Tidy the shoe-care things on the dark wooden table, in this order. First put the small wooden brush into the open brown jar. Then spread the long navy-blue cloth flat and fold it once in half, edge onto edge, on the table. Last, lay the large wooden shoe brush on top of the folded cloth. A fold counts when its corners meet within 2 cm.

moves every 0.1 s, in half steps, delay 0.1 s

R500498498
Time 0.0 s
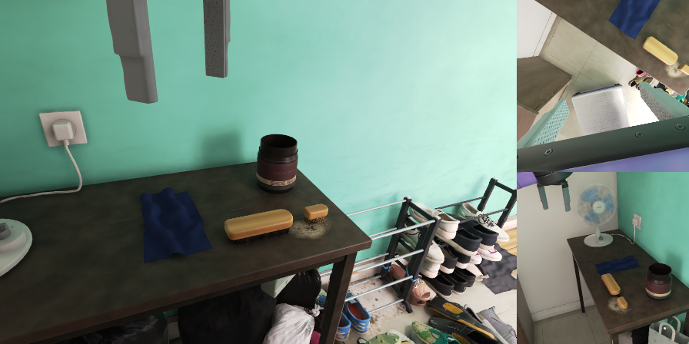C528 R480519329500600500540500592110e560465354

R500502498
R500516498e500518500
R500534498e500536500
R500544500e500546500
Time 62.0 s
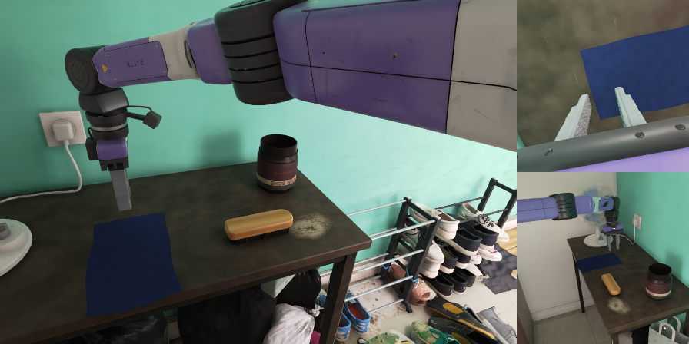C528 R431596388500600501536501407039e501510342

hold
R502516498
R502536498
R502552496
R502554498500502500500
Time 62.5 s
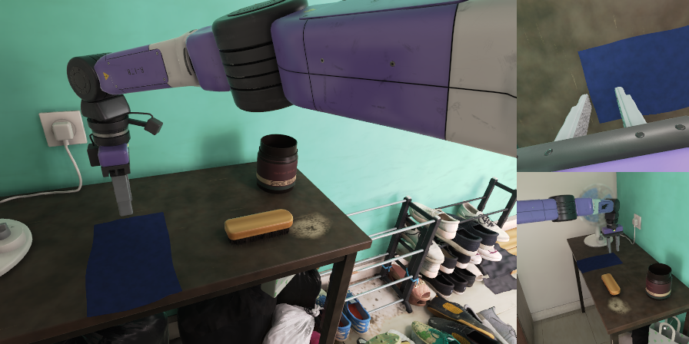C528 R431601388500600501536500407039e500515341

R502542500
R500524500
R502508500
hold
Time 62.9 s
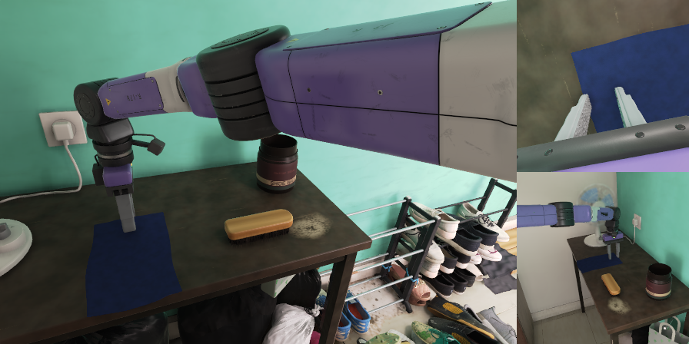C528 R432610388500600500535500406039e497519338

hold
R500498500
R500502500
R500506498
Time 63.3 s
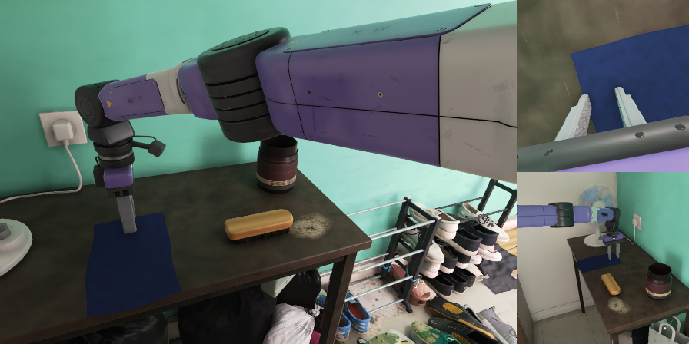C528 R432610388500600500535500406039e497520337

R500508496
hold
R500506496
R500504496500500500493
hold
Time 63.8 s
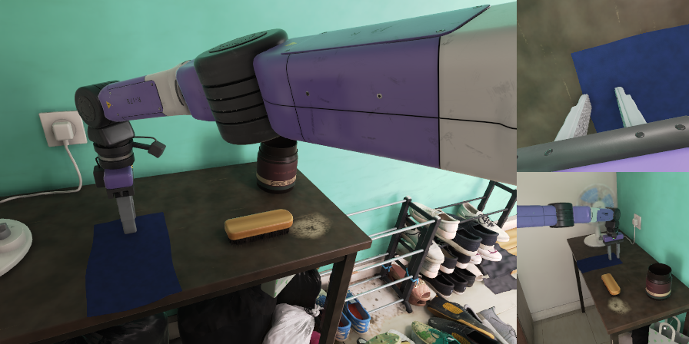C528 R432610388500600501535500406039e497520338

R502504496500498500490
R503504494
R503504494500500500493
R503504494
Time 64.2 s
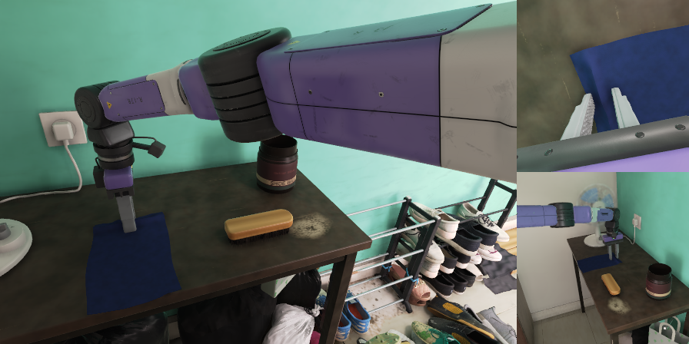C528 R432610388500600501535501406023e498519338

R503504494500500500496
hold
R505504495500500500494
hold
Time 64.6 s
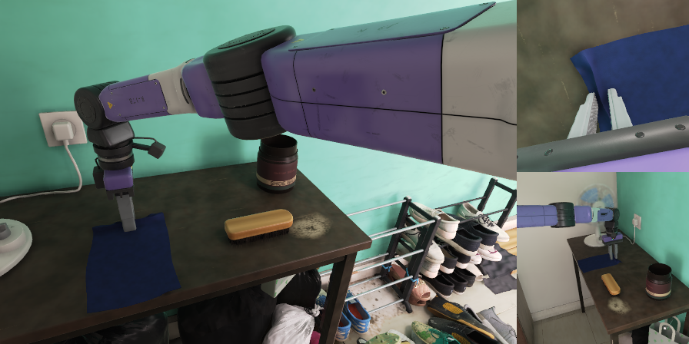C528 R432610387500600501535501406013e499519340

R503504494498500500496
hold
R503506492500500500497
hold
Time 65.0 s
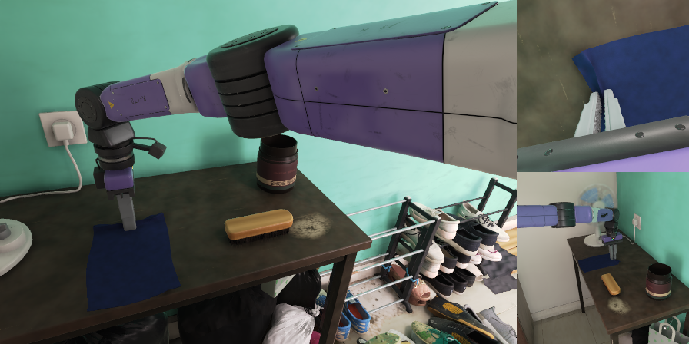C528 R432610387500600501535501406003e500519340

R503504494
R503504492
hold
R503504492
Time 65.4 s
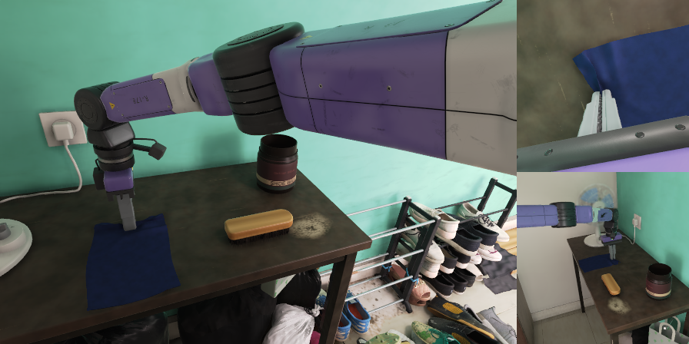C528 R432610386500600501535501406003e501518341

hold
hold
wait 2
R503498492502500500500
R505490491504500500500
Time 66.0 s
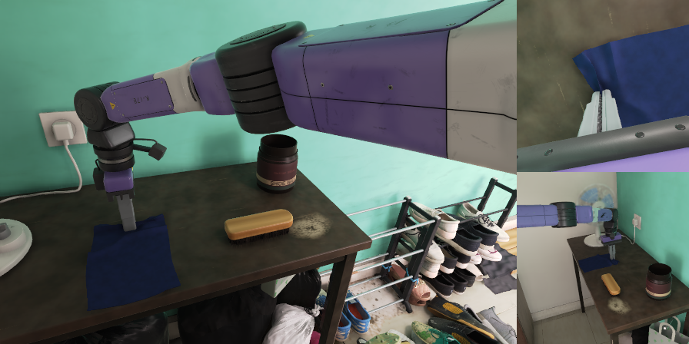C528 R432610386500600501535501406003e503517342

R505474489510498503500
R506458485513498506500
R511452477515500508500
R511454471517500508500
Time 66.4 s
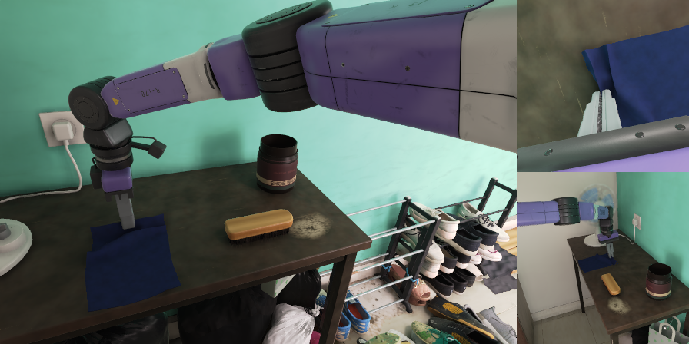C528 R433604383497599510536510407003e513508349

R514458463519500506500
R517466456519500506500
R517474454517498506500
R517480456513500506500
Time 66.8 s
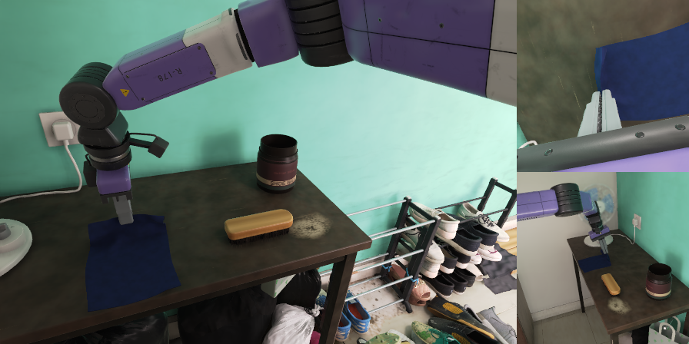C528 R437597374491597525535526410003e522496352

R514486465509500505500
R509490479506500503500
R503494488
R500496496500500500500
